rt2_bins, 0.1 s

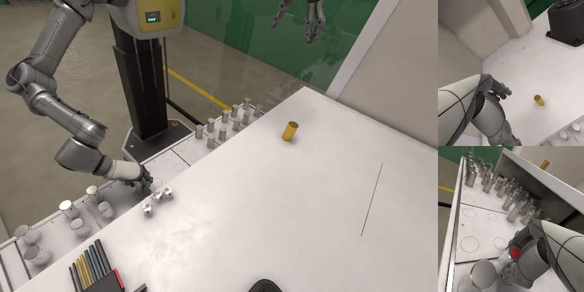R 533 -437 729, 2 9 -100, 63 77 8, 27, tips 15 31 134, 25 74 135, 6 73 135, -11 72 131. L 691 54 1211, 0 0 -100, -100 0 0, 104, tips 9 10 133, 25 -112 135, 6 -113 135, -11 -113 131. Camera 962 -581 1378, -40 56 -72, 73 68 12

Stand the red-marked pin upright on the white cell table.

0 128 128 133 128 128 128 226 128 128 128 128 126 127 128 126 128 128 127 128 128 128 128 128 128 128 0 128 128 128 128 128 128 128 128 128 128 128 128
